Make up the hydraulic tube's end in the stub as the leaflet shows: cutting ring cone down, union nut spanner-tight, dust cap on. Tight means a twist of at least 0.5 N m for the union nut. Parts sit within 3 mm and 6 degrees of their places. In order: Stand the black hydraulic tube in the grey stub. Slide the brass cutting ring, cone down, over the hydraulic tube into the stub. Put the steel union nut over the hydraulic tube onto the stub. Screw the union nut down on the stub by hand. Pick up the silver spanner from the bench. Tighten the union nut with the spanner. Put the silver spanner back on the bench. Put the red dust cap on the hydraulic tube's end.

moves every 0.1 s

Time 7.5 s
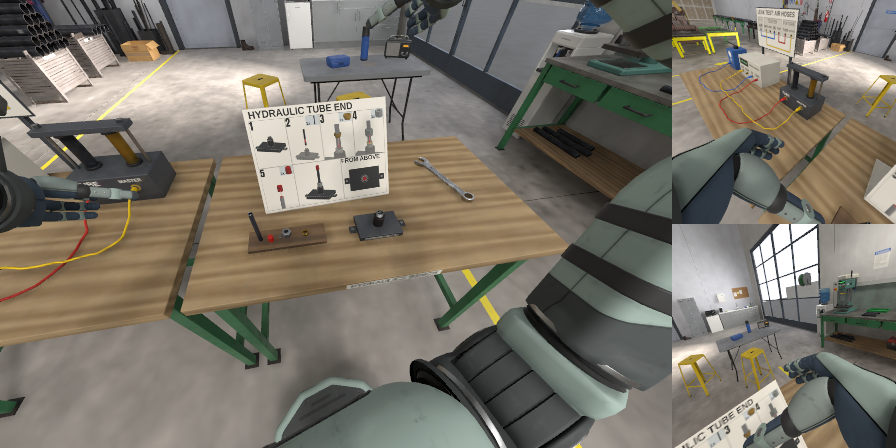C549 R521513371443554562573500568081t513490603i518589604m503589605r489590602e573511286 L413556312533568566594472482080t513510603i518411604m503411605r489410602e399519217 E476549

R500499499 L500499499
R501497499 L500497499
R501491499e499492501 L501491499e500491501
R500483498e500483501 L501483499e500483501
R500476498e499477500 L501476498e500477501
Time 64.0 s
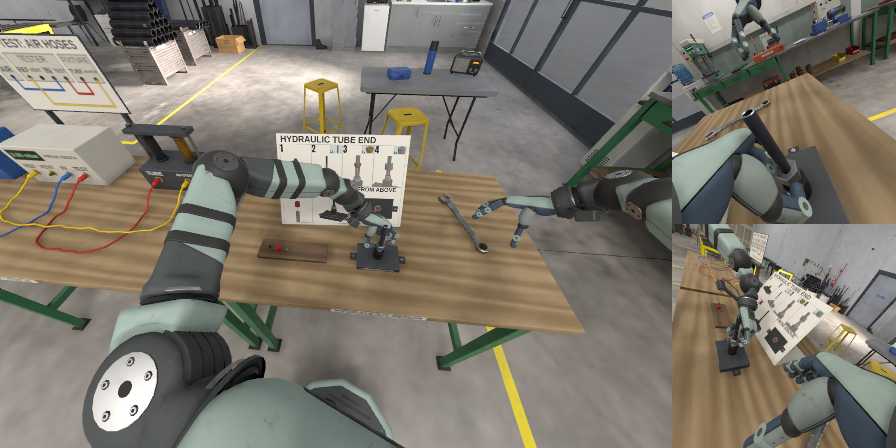C549 R593602335464591479449500586081t513490603i518589604m503589605r489590602e603548255 L531636345511591460404499471024t515487591i514436591m505464557r492466550e448561329 E525549

L498499499501444499500t498499499
L498500498501444500500t499499499i501508500
L499500497501447500500
L500501498501453500500t500499500i499500500e522497503
L500501498501466500500t500493499i500505498m500500499r500500499
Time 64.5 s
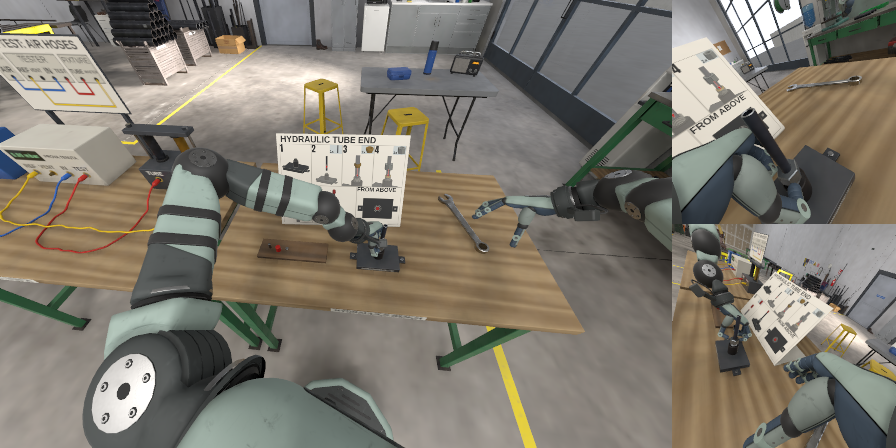C549 R593602335464591479449500586081t513490603i518589604m503589605r489590602e603548256 L531636346538591483460500408019t513485590i514442591m505464562r492466555e441559328 E525549

L501501499501480500500t501485497i502512495m500500498r500500498
L501501500500496500500t503478492i504519490m500500497r500500497
L500501499500510500500t503481492i504518490m500500497
L500501499500527500500t503479491i504519489m500500497r500500498
L500501500500540501500m500500497r500500498
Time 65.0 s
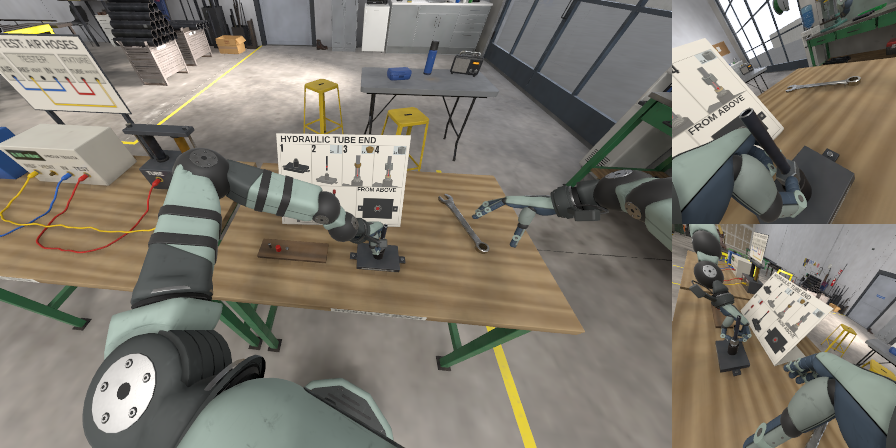C549 R593602335464591479449500586081t513490603i518589604m503589605r489590602e603548256 L531636346537591480453500412011t514478590i515445591m505464558r492466552e441559328 E525549

L501502500500550500500r500500498
L502502500500556500500m500500497r500500498
L502502499500558500500t502481491i504518490r500500498
L502502499500558500500t501483491i503516491m500500498r500499498
L502502498500558500500t501484492i503515492m500499498
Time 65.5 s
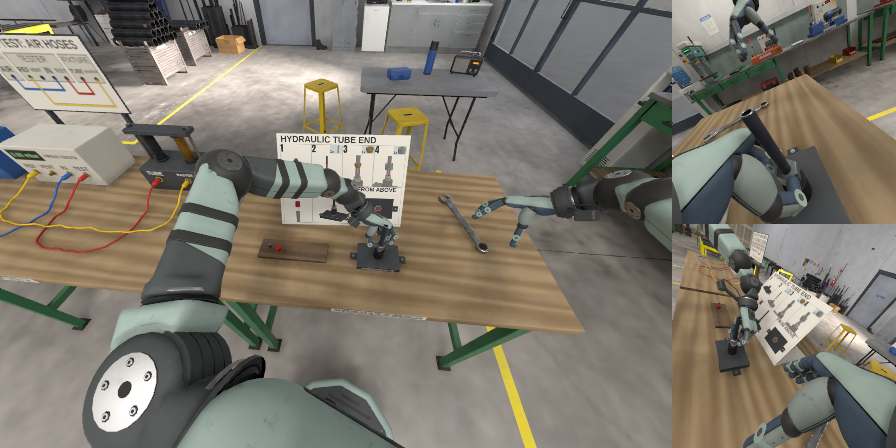C549 R593602335464591479449500586081t513490603i518589604m503589605r489590602e603548256 L531636345503591458400500493010t515478591i516446591m506464554r492466549e449560329 E525549

L502503498500556500500t500486493i502514493r500499499
L502502497500553500500t500487494i501513494r500499499
L501502497501547500500t500491497i502510496
L501501497500535500500t499497499i501504499
L500501497500521500500t499500500i501500500r500501501
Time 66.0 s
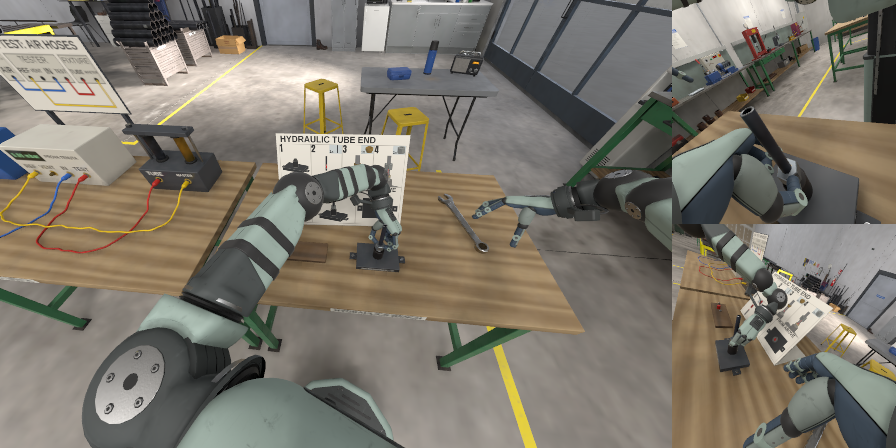C549 R592602335464591479449500586081t513490603i518589604m503589605r489590602e602548255 L531636345472591468425500566011t515478591i516446591m506463553r492465548e480569325 E525549

L499499498500505500500t499501500i500499500
L499498499500491500500i501499500
L498498500500474500500t499501499i500499500
L497499500500461500500t499503500i500497500
L496498499500452500500t499507500i499493500m500501503r500500502
